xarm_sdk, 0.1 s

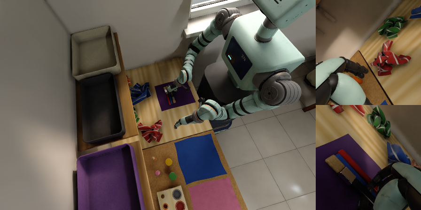R 406 -84 10, 0 0 -100, 100 -1 0, 5, tips 15 26 91, 16 49 92, 5 38 54. L 421 203 183, 0 0 -100, -100 0 0, 81, tips 13 10 103, 18 -89 104, 3 -90 105. Base. Camera 568 387 955, -4 -40 -92, -96 25 -7
right.set_servo_cartesian([405.6, -84.4, 10.1, -179.9, 0.1, 89.3])
right.set_gripper_position(49)
right.move_thumb(15.1, 25.8, 90.9)
right.move_index(15.6, 48.6, 91.6)
right.move_middle(5.3, 37.5, 54.3)
left.set_servo_cartesian([420.6, 202.8, 182.8, 179.9, 0.0, -90.0])
left.set_gripper_position(850)
left.move_thumb(12.7, 10.3, 103.3)
left.move_index(17.8, -89.1, 104.3)
left.move_middle(3.4, -89.5, 105.2)
base.move(0.0, 0.0, 0.0)

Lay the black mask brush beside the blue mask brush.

right.set_servo_cartesian([405.4, -84.6, 10.3, -179.9, 0.1, 89.3])
right.set_gripper_position(19)
right.move_thumb(15.1, 26.8, 89.9)
right.move_index(15.6, 47.1, 91.1)
right.move_middle(5.3, 37.5, 54.2)
left.set_servo_cartesian([420.4, 202.6, 183.0, 179.9, 0.0, -90.0])
base.move(0.1, 0.0, 0.0)
